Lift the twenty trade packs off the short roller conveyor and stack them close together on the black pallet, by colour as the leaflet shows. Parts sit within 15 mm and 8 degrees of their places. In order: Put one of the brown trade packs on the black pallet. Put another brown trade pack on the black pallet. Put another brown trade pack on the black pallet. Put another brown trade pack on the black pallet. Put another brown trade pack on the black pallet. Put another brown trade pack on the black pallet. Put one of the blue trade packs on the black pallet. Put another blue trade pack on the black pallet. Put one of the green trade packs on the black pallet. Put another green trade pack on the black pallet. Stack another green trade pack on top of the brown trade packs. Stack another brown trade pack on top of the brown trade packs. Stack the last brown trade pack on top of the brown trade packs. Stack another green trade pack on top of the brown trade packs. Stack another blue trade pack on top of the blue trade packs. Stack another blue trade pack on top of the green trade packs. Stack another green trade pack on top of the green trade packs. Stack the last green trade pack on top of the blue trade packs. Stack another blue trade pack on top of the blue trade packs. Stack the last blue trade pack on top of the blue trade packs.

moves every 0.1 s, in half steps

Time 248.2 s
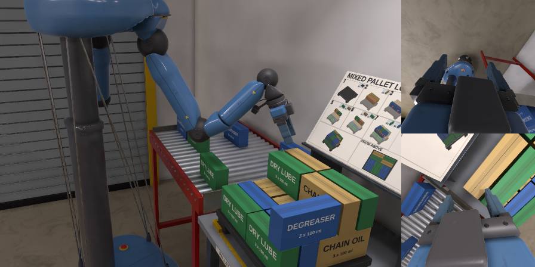C520 R586607544540590485465500406076e503606563 L344649763500600500592500538094e372608690

R521512601502524502500
R523516601502526502500
R527522600504528502500
R531526598504528502500
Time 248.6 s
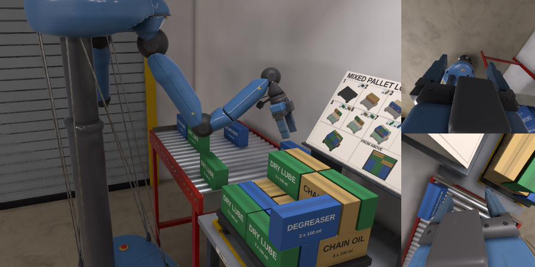C520 R591612567534592478446500416076e505605574 L344649763500600500592500538094e372608690

R533532594504530504500
R536538591506532505500
R539544585506534505500
R541552581507534505500
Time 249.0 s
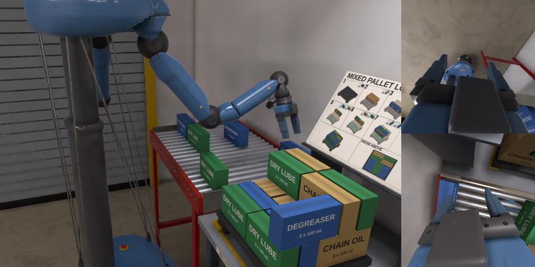C520 R599621587524593474427500432076e513600584 L344649763500600500592500538094e372608690

R542554573507534505500
R541552567507532505500
R537548563508530503500
R534544556508528501500
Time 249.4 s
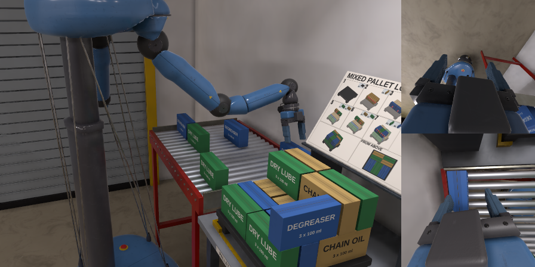C520 R607632602514595473412499452076e522590592 L344649763500600500592500538094e372608690

R529536548508522501500
R522532539508518501500
R513534524506512501500
R505536509
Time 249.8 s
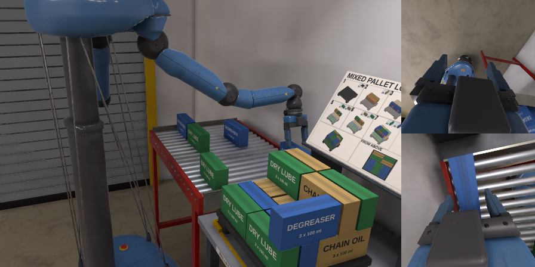C520 R611640609510596475407500463076e530579597 L344649763500600500592500538094e372608690

R502536500
R502532498
R502524498
R500518500
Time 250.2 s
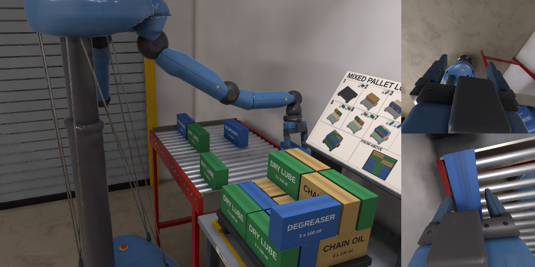C520 R611647609510596476407500463076e531578597 L344649763500600500592500538094e372608690

R500510500
hold
hold
R500498500500500500460
R500498500500500500460
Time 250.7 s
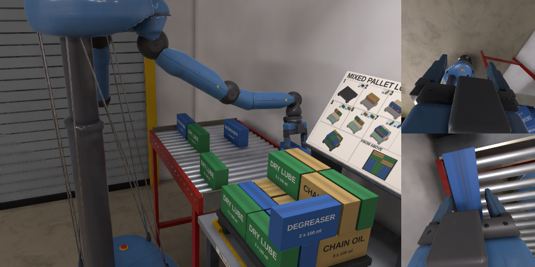C520 R611648609510596476407500463076e531577598 L344649763500600500592500538094e372608690

R500500500500500500460
hold
R500500500500500500460
R498498500500500500460
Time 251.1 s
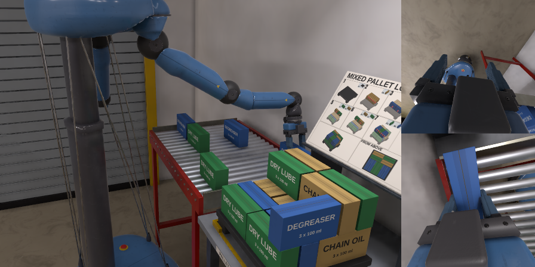C520 R611648609510596476407500463055e531577598 L344649763500600500592500538094e372608690

R498498500500500500490
R500498500500500500490
R500498500500500500490
hold
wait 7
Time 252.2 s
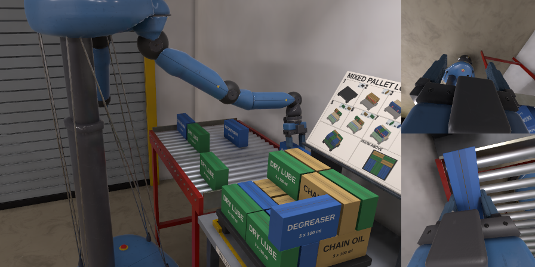C520 R611648609510596476407500463055e531577598 L344649763500600500592500538094e372608690

R500494500e500494500 L500496500e500494500
R500482500e500484500 L498484500e500484500
R500466500e500470500 L498470500e500470500
R498452500e498464500 L498458500e500460500
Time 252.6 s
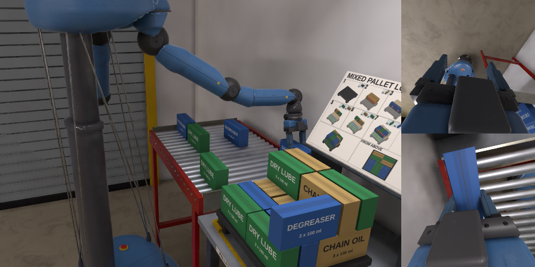C520 R611643609510597476407500463055e531574598 L344644763500600500592500538094e372605690

R498440500e496464500 L498448500e500456502
R498446500e498462500 L498452500e500458502
R498454500e500460500 L500458500e500460500
R500460500e500458500 L500462498e500460500
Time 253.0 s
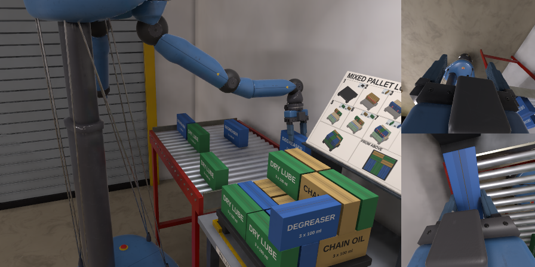C520 R611633609510597476407500463055e530565597 L344635763500600500592500538094e372595691

R500458500e500458500 L500462500e500460500
R500456500e500460500 L498460500e500460500
R498458500e500460500 L498462500e500460500
R498462500e500458500 L498466500e500460498
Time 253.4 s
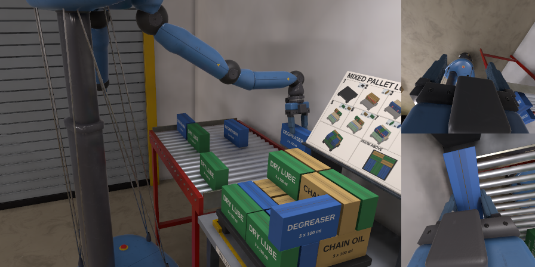C520 R611624609510597476407500463055e531556597 L344625763500600500592500538094e372586691

R498472500e502458500 L498474500e500464496
R500484500
L500498500
hold
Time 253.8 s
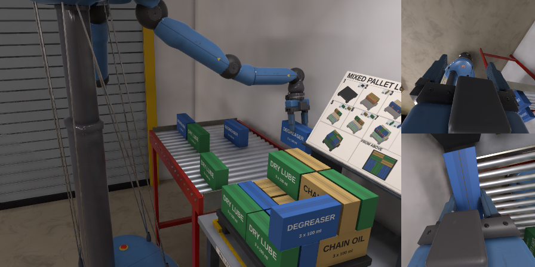C520 R611622609510597476407500463055e531551598 L344623763500600500592500538094e372582690

R500496500
hold
hold
R493494495500498500500
R485490490500496500500
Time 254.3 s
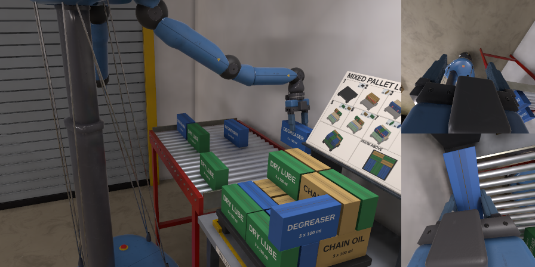C520 R611621609510597476408500462055e530552597 L344623763500600500592500538094e372582690

R476490481500494502500
R465490474500490502500
R452492466498486502500
R442492457498484504500
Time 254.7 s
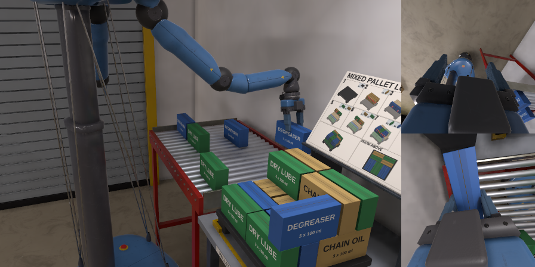C520 R603620603511597476411499455055e521565593 L344623763500600500592500538094e372582690

R431488448498482504500
R422486443498478504500
R414488440497476506500
R415490438497476506500
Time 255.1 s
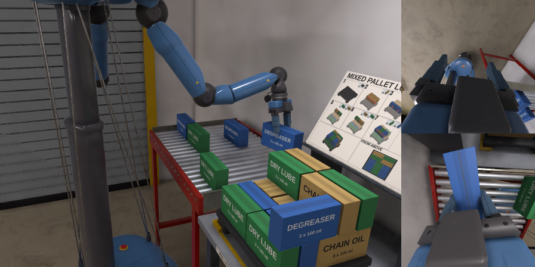C520 R587618591512597477420496441055e504579585 L344623763500600500592500538094e372582690

R415490436495476506500
R415490434495474506500
R417490432495474506500
R417490430496474504500
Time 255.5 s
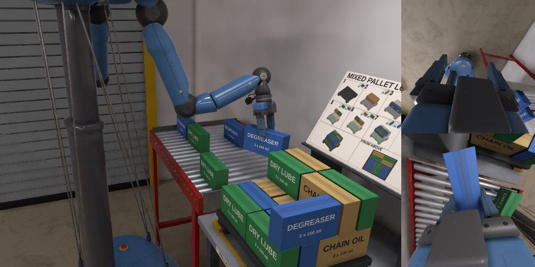C520 R568616576513596477433491426055e487587577 L344623763500600500592500538094e372582690

R418488428496472504500
R420488428495472506500
R424488425495472506500
R428486421496470504500
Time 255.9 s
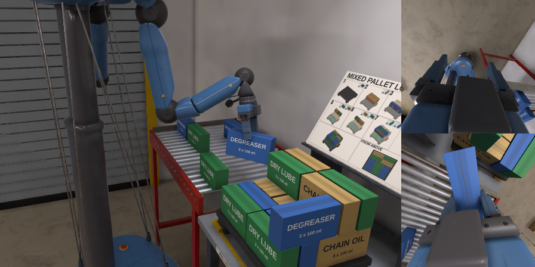C520 R551614560515596478451488414055e469591573 L344623763500600500592500538094e372582690

R435486416496470504500
R442488411493468505500
R457490404494466503500
R473492398496466502500
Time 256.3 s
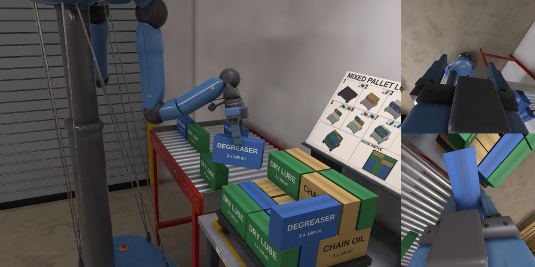C520 R538611541518596479475484405055e459591573 L344623763500600500592500538094e372582690

R488492392496468502500
R501492389494470501500
R512492391494470499500
R522492392496470498500
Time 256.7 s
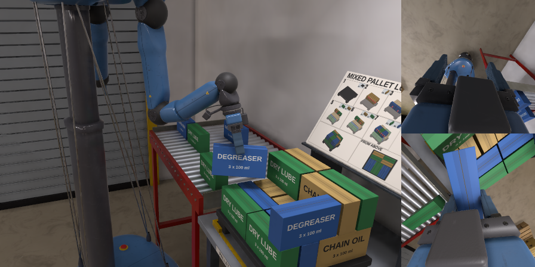C520 R538610518523596482499481402055e466591568 L344623763500600500592500538094e372582690

R530494393498472498500
R534494395498476498500
R535494401496478498500
R537494408496478498500
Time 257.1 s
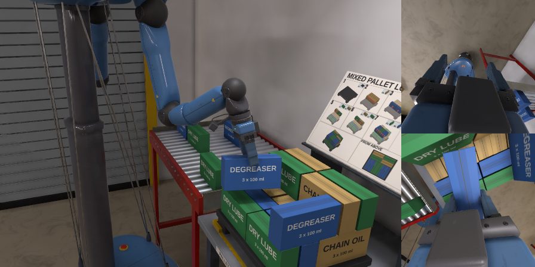C520 R545610495527595486518481404055e477588555 L344623763500600500592500538094e372582690

R538496414498480496500
R535496421498482496500
R534496427498484498500
R536496434498486498500
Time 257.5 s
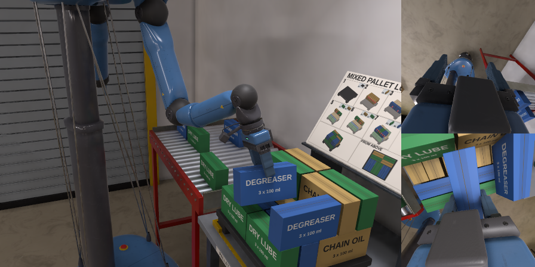C520 R553610478530595490531480407055e486582542 L344623763500600500592500538094e372582690

R537498442498490498500
R538502452
R537508460500498500500
R536512470
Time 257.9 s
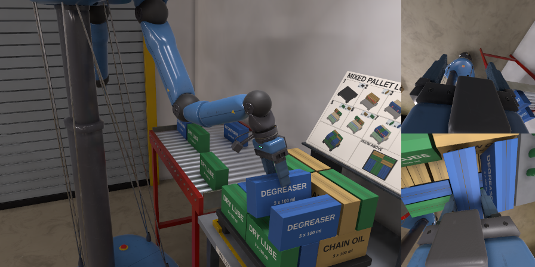C520 R561612468531595491536480409055e493575533 L344623763500600500592500538094e372582690

R529516479
R518520484
R511520489
R507518495
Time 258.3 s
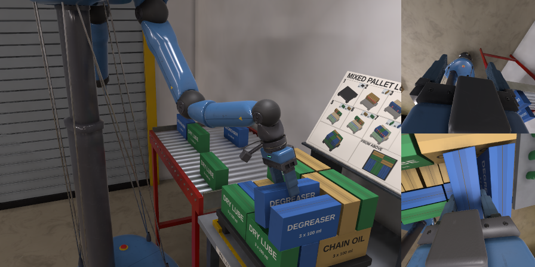C520 R565617464531595492536480409055e496572530 L344623763500600500592500538094e372582690

R502514498
R500508500
hold
R500500500
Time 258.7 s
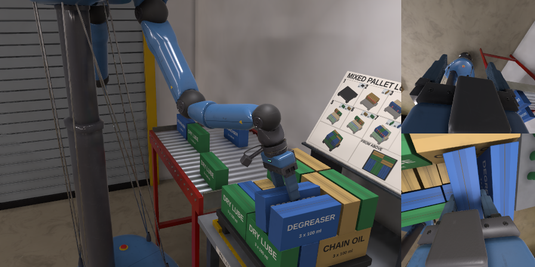C520 R566619464532594492536480409055e496572530 L344623763500600500592500538094e372582690

hold
hold
R500502500500500500515
R500502500498500500506
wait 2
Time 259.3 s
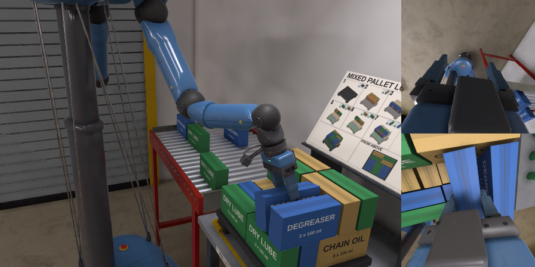C520 R566619464532594491536479409060e496572530 L344623763500600500592500538094e372582690

hold
hold
R500498500
R500492502
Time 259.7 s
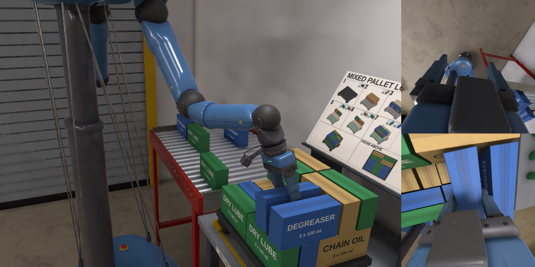C520 R566620464532594491536479409061e496572530 L344623763500600500592500538094e372582690

R500486500
R500482500
R500478500
R500474500
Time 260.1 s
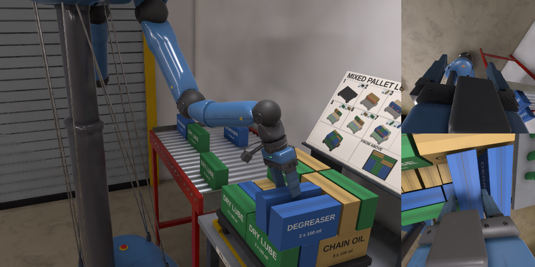C520 R566616464532594491536479409061e496572530 L344623763500600500592500538094e372582690

R502470500
R502466500
R500468500
R500472500
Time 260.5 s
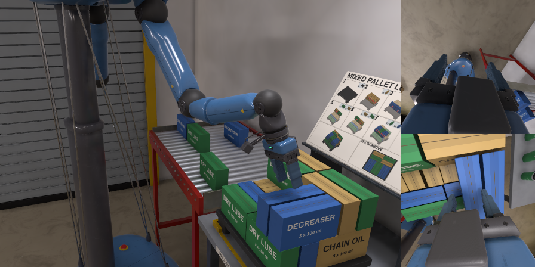C520 R566609464532594491536479409061e497571529 L344623763500600500592500538094e372582690

R500480500
hold
hold
hold
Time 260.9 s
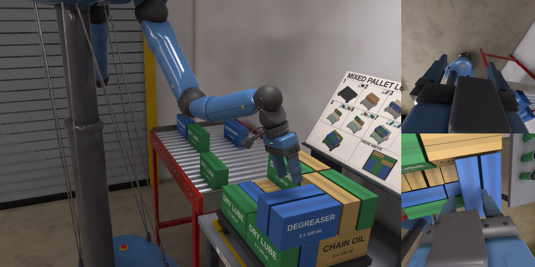C520 R566607464532594491536479409061e497570528 L344623763500600500592500538094e372582690

hold
hold
R500502500
hold
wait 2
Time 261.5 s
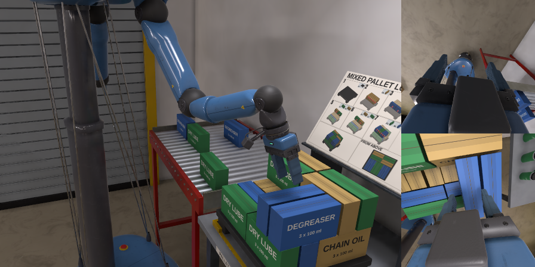C520 R566607464532594491536479409061e497570528 L344623763500600500592500538094e372582690

R497496512502504498515
R495494528502510498500
R493496547500518498500
R489498565500524496500
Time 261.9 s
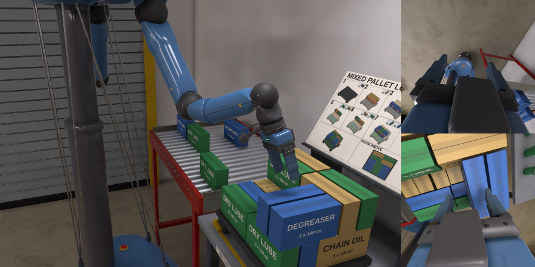C520 R565606471532594488526479406076e495574533 L344623763500600500592500538094e372582690

R485498581500528496500
R483498593500532496500
R482500601501536494500
R480504602501538494500
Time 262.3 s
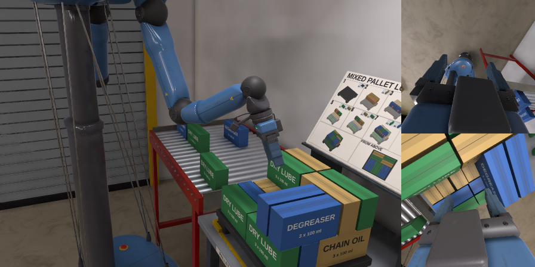C520 R560606492532593480500479402076e487584549 L344623763500600500592500538094e372582690

R476508600501538494500
R473510600500536496500
R471510599500536496500
R469512599498538496500
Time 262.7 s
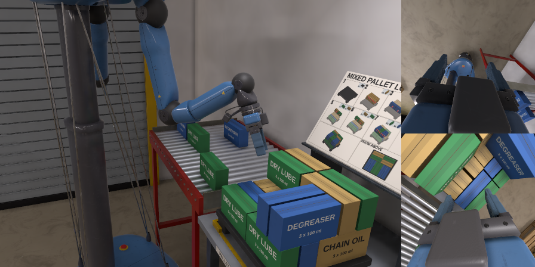C520 R554608514529591471472479406076e475590564 L344623763500600500592500538094e372582690

R467514597498538496500
R465516597498536498500
R461520596498536498500
R461524594498538498500
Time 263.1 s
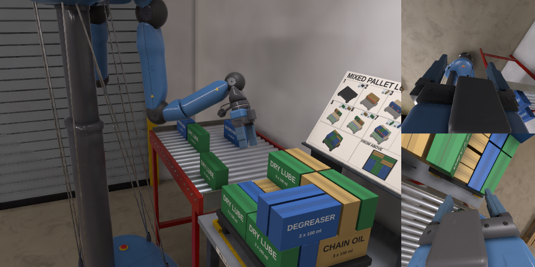C520 R545612536521590461446478419076e463591572 L344623763500600500592500538094e372582690

R459526594500538496500
R459530594500536496500
R455536592500536496500
R452540587501536492500
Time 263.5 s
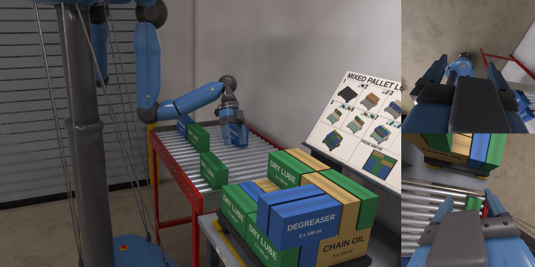C520 R535619556513589456424480438076e453591572 L344623763500600500592500538094e372582690

R447544574503534490500
R447550562506532487500
R448554546506526485500
R452554533506522483500
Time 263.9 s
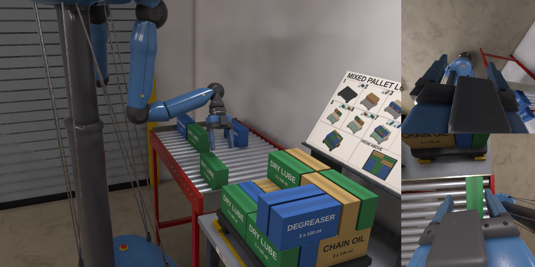C520 R524629569513588455411491456076e444590567 L344623763500600500592500538094e372582690

R459550525506518485500
R465544520506514487500
R477540511503510492500
R489540507502506496500
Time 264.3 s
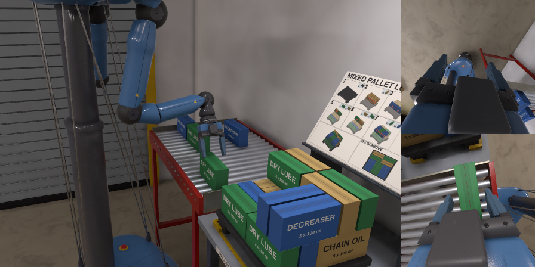C520 R517639572516588455406500465076e437588561 L344623763500600500592500538094e372582690

R498538504
R500534502
R500526500
R500518500
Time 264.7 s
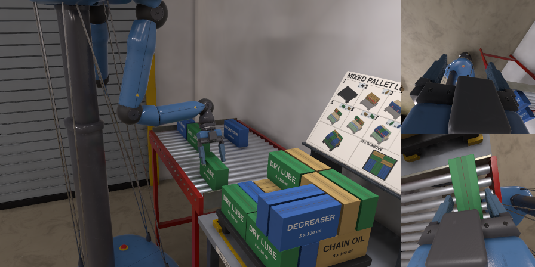C520 R517646572516588456406500466076e437588561 L344623763500600500592500538094e372582690

R500508500
hold
hold
R500500500500500500460
R500500500500500500460
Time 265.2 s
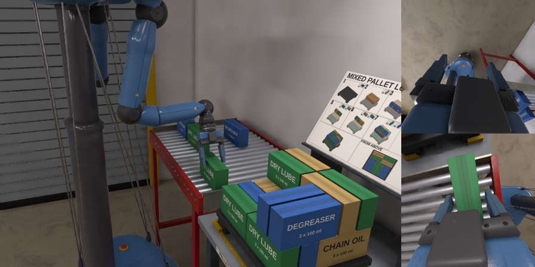C520 R517647573516588456406500465075e437588561 L344623763500600500592500538094e372582690

R500500500500500500460
R500500500500500500460
R498500498500500500460
R498500498500500500490
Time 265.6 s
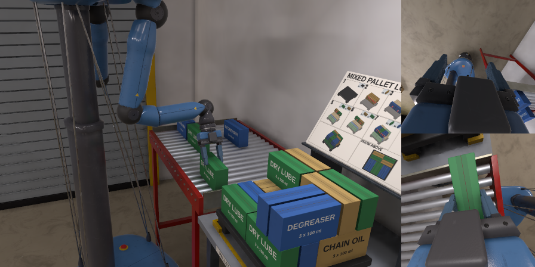C520 R517646572517588456406500465055e437588561 L344623763500600500592500538094e372582690

R498500500500500500490
R500500500500500500490
hold
hold
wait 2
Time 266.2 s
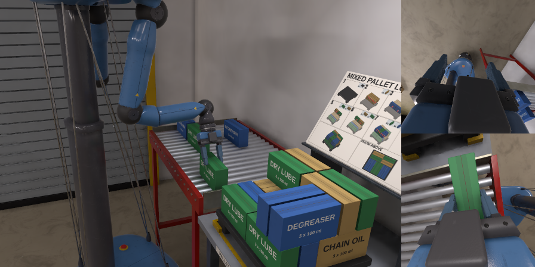C520 R517646573516588456406500465055e437588561 L344623763500600500592500538094e372582690

R500490498
R500480500
R504466502500502502500
R508452503498504504500
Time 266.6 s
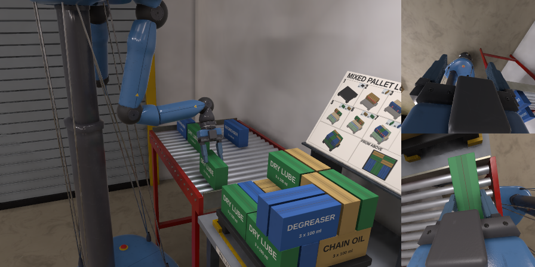C520 R517643572515588456406499466055e437588561 L344623763500600500592500538094e372582690

R514440502497508506500
R518436500497508508500
R523438489497504508500
R529444475497498508500
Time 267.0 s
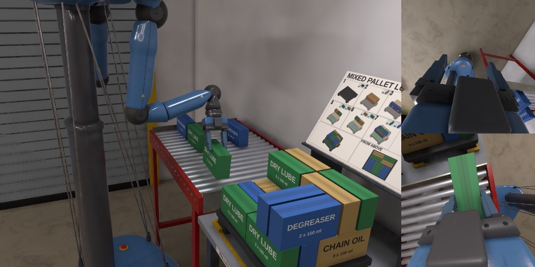C520 R521630572509588454405494470055e444590566 L344623763500600500592500538094e372582690

R537454458499490508500
R545460445499484510500
R548460431497478510500
R550458419495472507500
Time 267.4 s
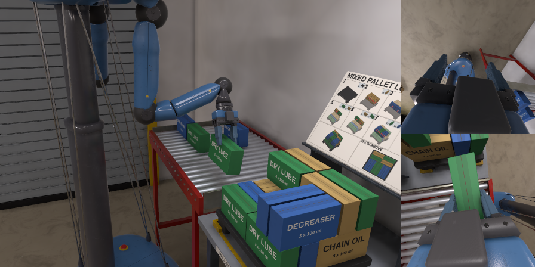C520 R530620560507589454410486459055e451591571 L344623763500600500592500538094e372582690

R546458413495468507500
R542460412495464507500
R532464415496462504500
R523468418496462502500
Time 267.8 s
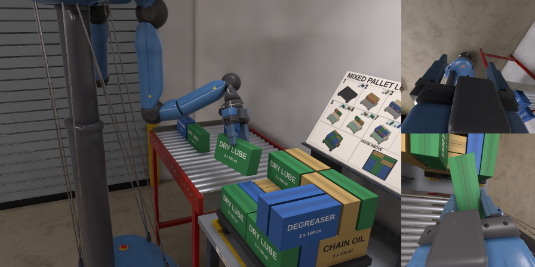C520 R540613541515588455424481437055e457591573 L344623763500600500592500538094e372582690

R515470421496462502500
R508474426496464500500
R504476430496464498500
R504478432496462498500
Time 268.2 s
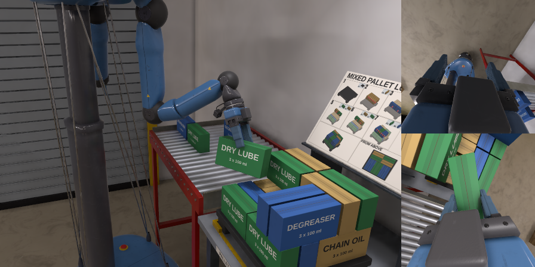C520 R542607524528587460445480419055e459591573 L344623763500600500592500538094e372582690

R504482434498462498500
R505486436498464500500
R509490437498464500500
R511492439498462498500
